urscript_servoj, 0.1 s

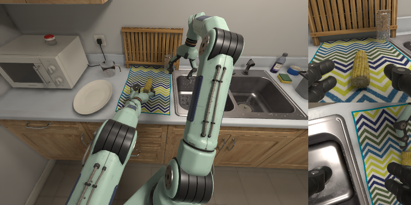R joints 43 22 -3 66 -32 98 -103, 465 -675 392, 9 17 -98, 89 43 16, 90, tips 0 -58 177, 15 55 178, -15 55 178. L joints -66 83 -30 71 1 -34 124, 621 -512 268, 58 -77 -26, -80 -60 0, 80, tips 0 52 176, 15 -51 178, -15 -51 178. Torso joints 530. Camera 29 -55 892, 51 -48 -71, -68 -73 0
servoj([0.7493, 0.3832, -0.0549, 1.1509, -0.5574, 1.7028, -1.7893]) # right
rq_move(104) # right
set_thumb([0.000, -0.058, 0.177]) # right
set_index([0.015, 0.055, 0.178]) # right
set_middle([-0.015, 0.055, 0.178]) # right
servoj([-1.1567, 1.4531, -0.5213, 1.2341, 0.0254, -0.5985, 2.1650]) # left
rq_move(120) # left
set_thumb([0.000, 0.052, 0.176]) # left
set_index([0.015, -0.051, 0.178]) # left
set_middle([-0.015, -0.051, 0.178]) # left
set_torso([0.530])

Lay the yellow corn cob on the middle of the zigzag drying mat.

servoj([0.7491, 0.3825, -0.0548, 1.1520, -0.5567, 1.7005, -1.7882]) # right
rq_move(103) # right
set_index([0.015, 0.056, 0.178]) # right
servoj([-1.1835, 1.3719, -0.5132, 1.3635, 0.0349, -0.6456, 2.1577]) # left
rq_move(121) # left
set_thumb([0.000, 0.053, 0.176]) # left
set_index([0.015, -0.052, 0.178]) # left
